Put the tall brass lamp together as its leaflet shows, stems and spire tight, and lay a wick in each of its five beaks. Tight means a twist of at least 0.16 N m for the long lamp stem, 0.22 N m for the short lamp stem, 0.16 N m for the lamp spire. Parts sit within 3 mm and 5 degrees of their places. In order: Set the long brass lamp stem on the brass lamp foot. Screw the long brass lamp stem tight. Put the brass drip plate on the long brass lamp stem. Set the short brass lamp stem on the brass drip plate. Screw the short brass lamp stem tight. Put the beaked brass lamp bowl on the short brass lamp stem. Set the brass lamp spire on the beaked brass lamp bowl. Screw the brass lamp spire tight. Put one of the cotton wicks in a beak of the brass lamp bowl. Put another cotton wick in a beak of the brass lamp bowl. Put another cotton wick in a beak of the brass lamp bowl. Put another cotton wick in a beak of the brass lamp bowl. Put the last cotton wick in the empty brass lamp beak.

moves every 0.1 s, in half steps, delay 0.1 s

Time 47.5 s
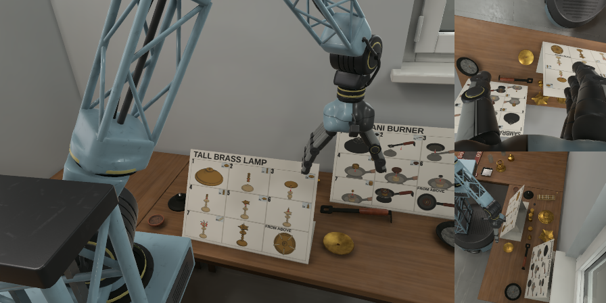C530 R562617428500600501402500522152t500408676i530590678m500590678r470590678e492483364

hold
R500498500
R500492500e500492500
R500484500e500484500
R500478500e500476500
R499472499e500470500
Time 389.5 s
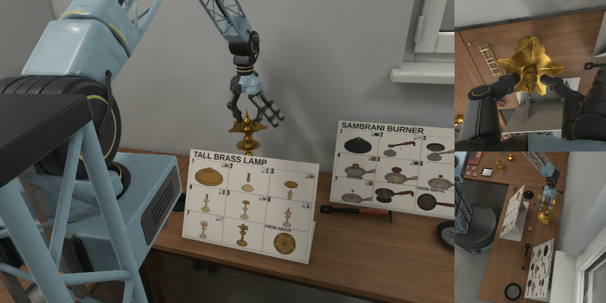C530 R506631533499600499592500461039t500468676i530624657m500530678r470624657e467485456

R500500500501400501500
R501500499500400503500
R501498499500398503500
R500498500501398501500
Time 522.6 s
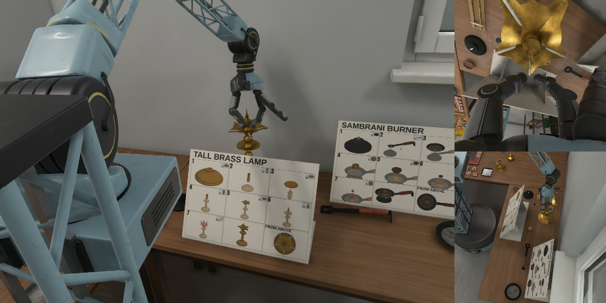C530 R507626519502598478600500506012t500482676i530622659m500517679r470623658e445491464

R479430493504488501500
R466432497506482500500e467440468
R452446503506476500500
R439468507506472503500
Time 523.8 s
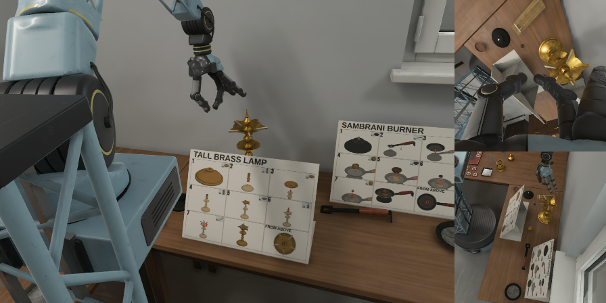C530 R472610524506599492580500560012t500482676i530620661m500517679r470623658e429468450

R441528512506466503500
R451542507504466504500i500503497e493510507
R458560506504466504500
R462570507507466504500i500503497
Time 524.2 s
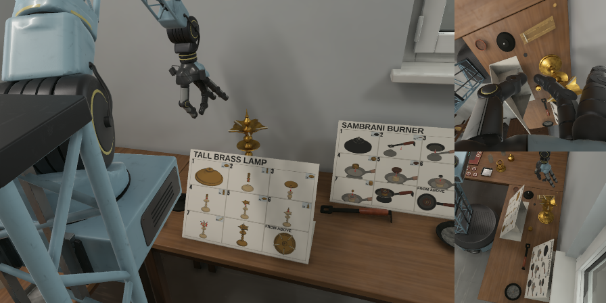C530 R460617526505600496562500579012t500482676i530618663m500517679r470623658e427468450

R466574506507466504500i500507494
R466572506506466503500
R470576504506470503500i500507493
R473578502506474503500i500503497
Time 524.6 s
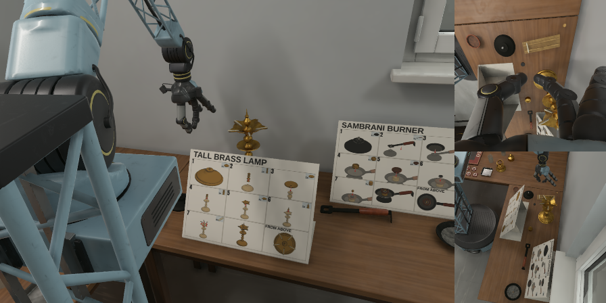C530 R453633528504600501540498592012t500482676i530623659m500517679r470623658e429474454

R484584499503480503500i500502498
R494590497503484503500i500504496
R500594497503488500500i500504496
R501592496503488500500
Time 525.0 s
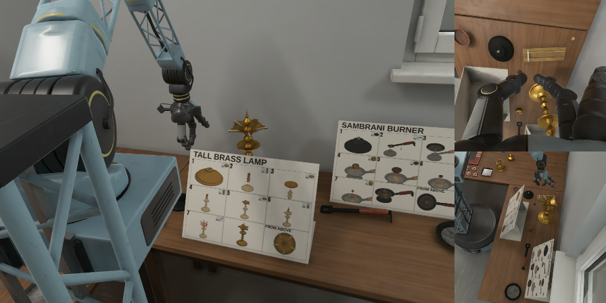C530 R449651528502600503526497596012t500482676i530622659m500517679r470623658e432485461

R500590497503490500500i500504496
R499590499503492500500
R500588500
R500582500
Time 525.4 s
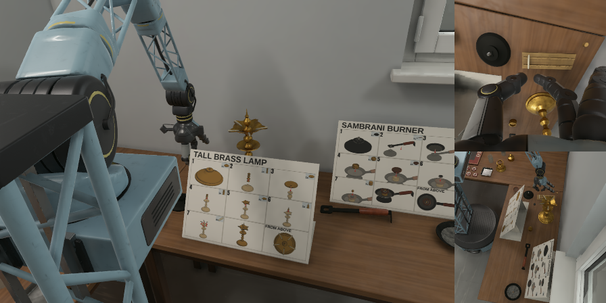C530 R449671528502600504520496598012t500482676i530622659m500517679r470623658e435499468

R501572501
R501558501
R500542500
R501528499
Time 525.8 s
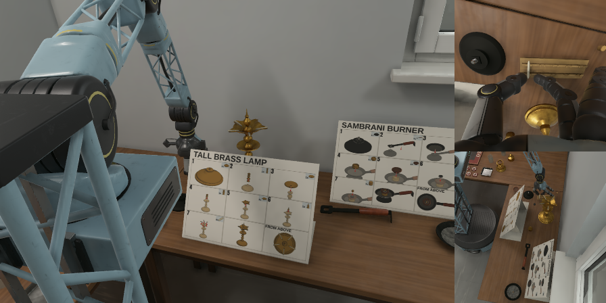C530 R450685528502600504520495598012t500482676i530622659m500517679r470623658e437512472

R501514499
hold
R500500500
hold
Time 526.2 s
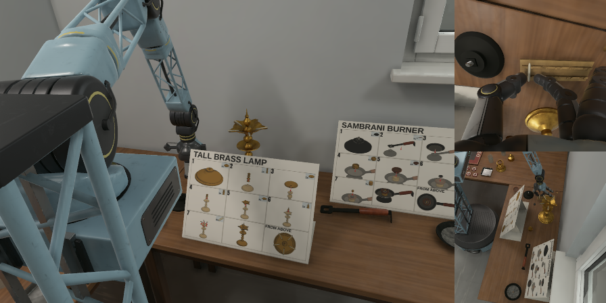C530 R450688528502600505520495598012t500482676i530622659m500517679r470623658e437515473

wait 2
R500500500
R499502499500498500500
R499504499
R500506500
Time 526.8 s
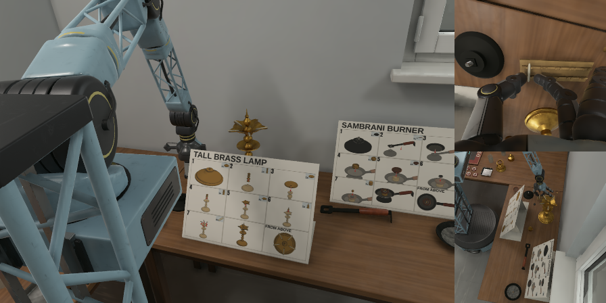C530 R450688528502600505519495598012t500482676i530622659m500517679r470623658e437516473

R499508501
R497510500
R497510500
R499510499
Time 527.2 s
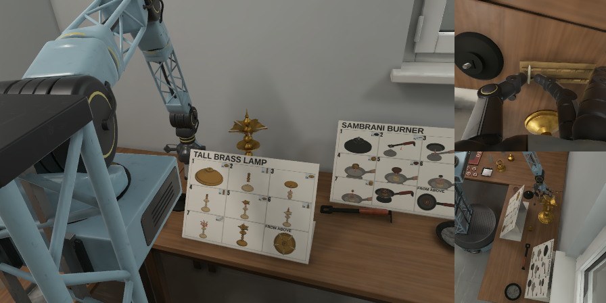C530 R449690528502600505519495598012t500482676i530622659m500517679r470623658e437517473

R501510499
R500510497
R499508499
R499506499
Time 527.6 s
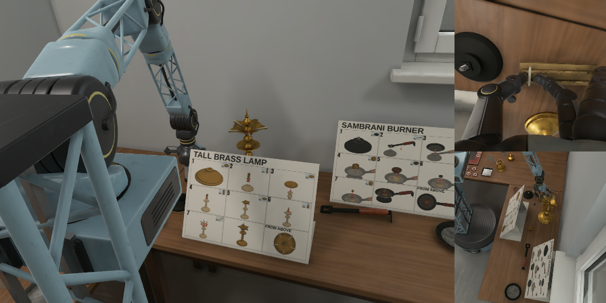C530 R449692527502600505519495598012t500482676i530622659m500517679r470623658e437519474

R500504500
Rm500500499
hold
Rt500499500
hold
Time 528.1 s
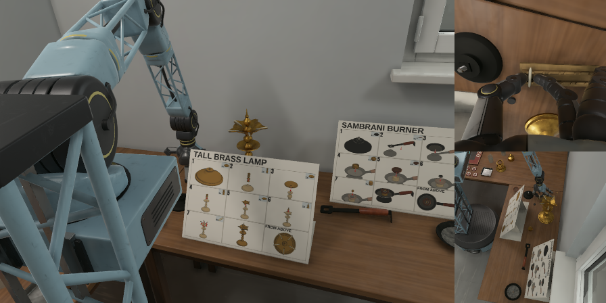C530 R449693528502600505519495598012t500481676i530622659m500517678r470623658e437520474

Rt500499499
hold
Rt500503500i500503497m500498500r500501499
Rt500504500m500496500
hold
Rt500505500m500496500r500502498
Rm500496500
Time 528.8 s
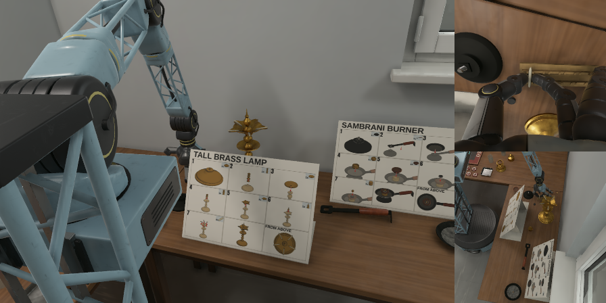C530 R449693527502600505519495598005t500485676i530621660m500513678r470623659e437520474

Rt500504500m500496500
Rt500501500m500499500
Rt500503498i500501499m500495497r500500499
Ri500498502r500497503
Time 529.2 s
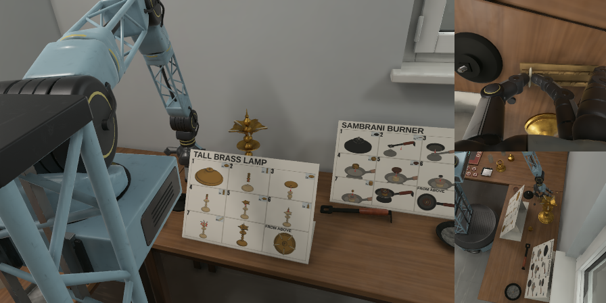C530 R449693527502600505519495598002t500487676i530621660m500512678r470622659e437520474

Rt500505498i500496503m500494498r500495504
Rt500504499i500496503m500496499
Rt500503499
Ri500497502r500497502
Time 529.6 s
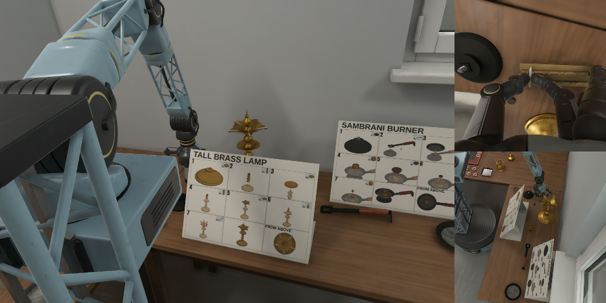C530 R449693527502600505519495598000t500487676i530616664m500511678r470616664e437520474

Ri500497502
Ri500497502r500497502
Ri500497502r500497502
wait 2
R500498500
R501496501
R500492503499500501500
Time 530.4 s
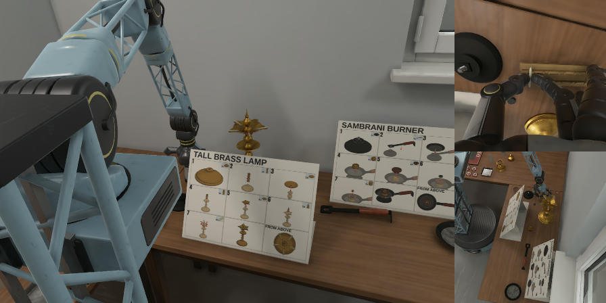C530 R449693528502600505519495598000t500487676i530611667m500511678r470612667e437520474

R500488500497500500500
R500484500497498500500
R499482499496498501500
R500482500496498501500
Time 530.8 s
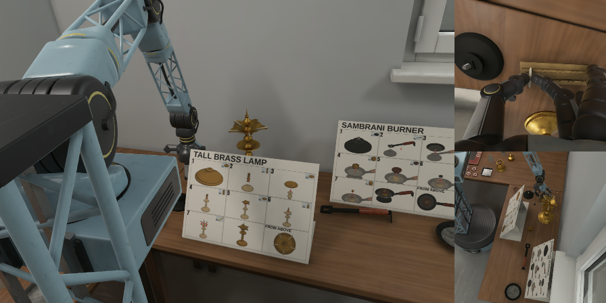C530 R449690528501600503518497598000t500487676i530611667m500511678r470612667e437518474

R501482501497498500500
R500484500497498500500
R500486500
R501492499497500500500
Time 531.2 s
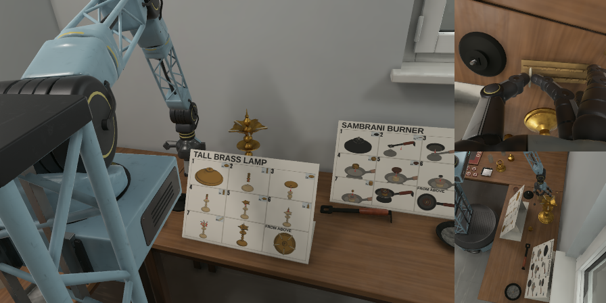C530 R449686528501600501517499599000t500487676i530611667m500511678r470612667e437516473

R501496499
hold
hold
hold
R501494501500498500500
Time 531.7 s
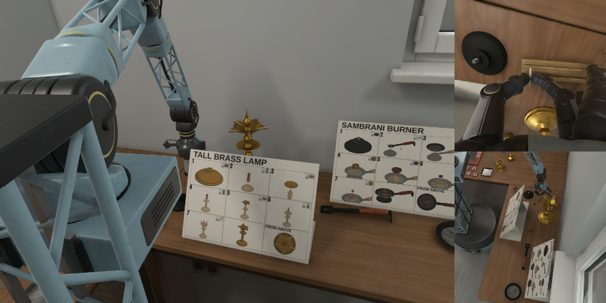C530 R449686528501600500517500599000t500487676i530611667m500511678r470612667e437515473

R501484501500496500500
R501470501500492500500
R501456501500488500500
R503440506500482500500
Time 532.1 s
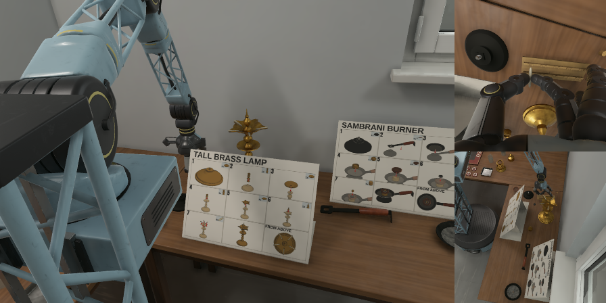C530 R449681528501600500513500599000t500487676i530611667m500511678r470612667e437512472

R504430504500478500500e504444482
R504418507499476501500
R504410507499474501500
R504404510500474500500
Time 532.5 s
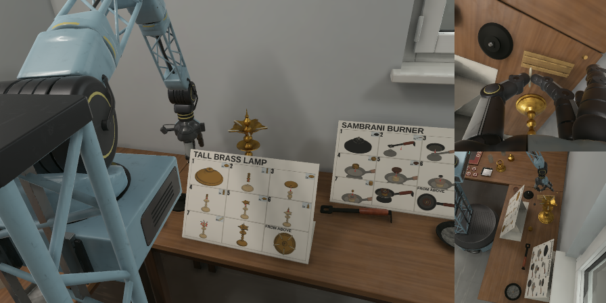C530 R450666529501600501496500600000t500487676i530611667m500511678r470611667e439501468

R504406507499474499500
R507408507499474499500t500504499i500498501m500495498r500498501
R516412507499472499500i500497502m500494498r500497502
R527412504499470499500i500496502r500496502
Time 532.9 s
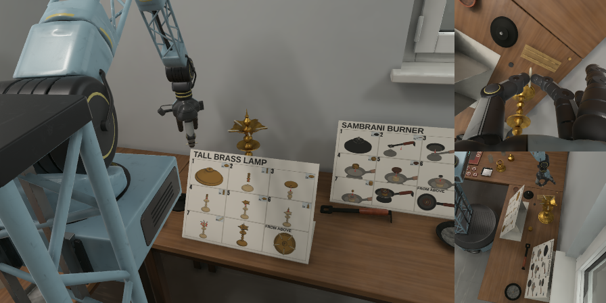C530 R451646531501600501477499597000t500487676i530610668m500511678r470610668e441486461

R537412503500468497500r500496502
R541414504501468496500i500497501
R542416505501468496500
R540418508501468496500
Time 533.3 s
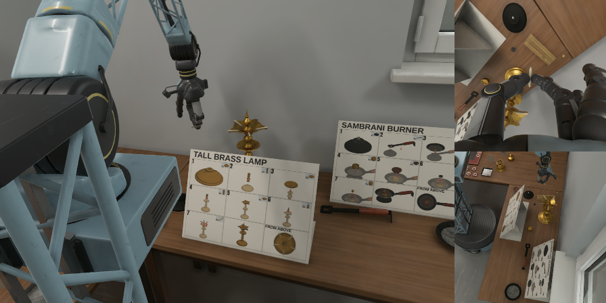C530 R459628531503600503455499589000t500488676i530606670m500511678r470606670e446474454

R540422508501468496500e520460466
R544430510501470496500
R555442512501472496500
R569462518504478496500
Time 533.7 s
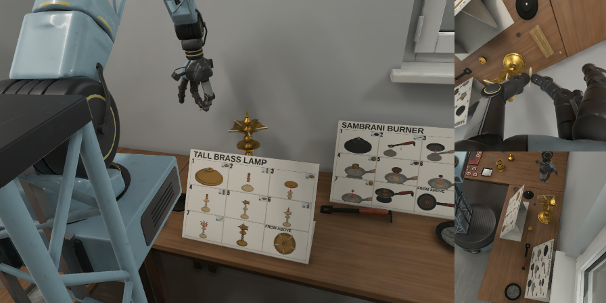C530 R468612533506600505435500576000t500488676i530605670m500511678r470606670e451465446

R582480522504482496500
R586492524506484494500
R589496526506484494500
R589496524506484494500
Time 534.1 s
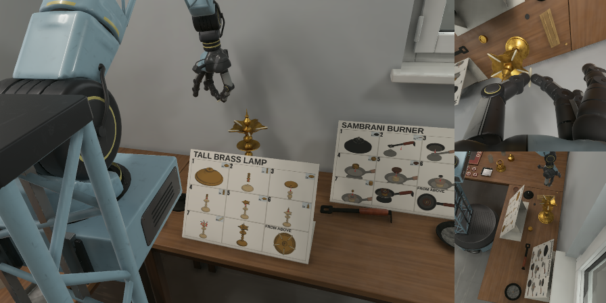C530 R485608538508599509425500566000t500488676i530605670m500511678r470606670e460465444

R589496521507484496500
R586500518507484496500
R582510517506486494500
R565534514506490494500
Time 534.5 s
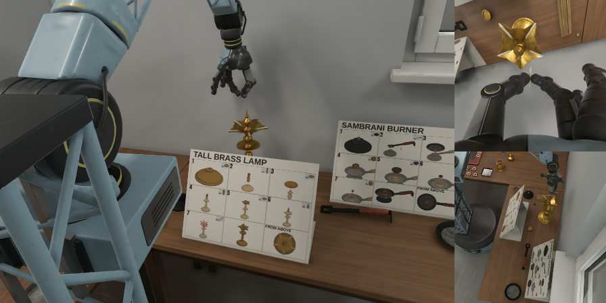C530 R504607543510598514418500557000t500488676i530605670m500511678r470606670e471469444

R547560510507494496500
R527574504i500501500m500495498
R516574501506500497500
R504564501
